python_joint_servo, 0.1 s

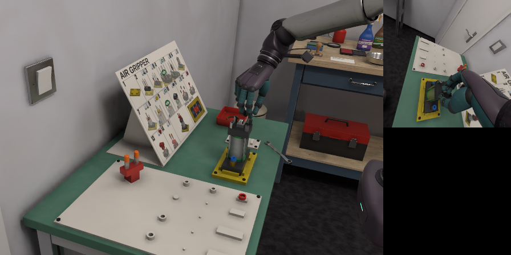R joints 9 15 -18 101 45 69 -106, 470 -63 170, 0 -1 -100, 48 88 -1, 14, tips 15 32 124, 23 61 125, 6 61 125, -10 40 66, -21 39 60. Torso joints 633. Base. Camera 344 881 588, 27 -85 -46, -94 -33 6
arm.servo_j([0.165, 0.265, -0.311, 1.767, 0.778, 1.209, -1.857])
arm.gripper.move(0.014)
arm.move_thumb(0.015, 0.032, 0.124)
arm.move_index(0.023, 0.061, 0.125)
arm.move_middle(0.006, 0.061, 0.125)
arm.move_ring(-0.010, 0.040, 0.066)
arm.move_little(-0.021, 0.039, 0.060)
torso.move(0.633)
base.move(0.000, 0.000, 0.000)

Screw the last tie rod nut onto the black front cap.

arm.servo_j([0.215, 0.452, -0.215, 1.517, 0.617, 1.584, -2.280])
arm.move_index(0.023, 0.062, 0.125)
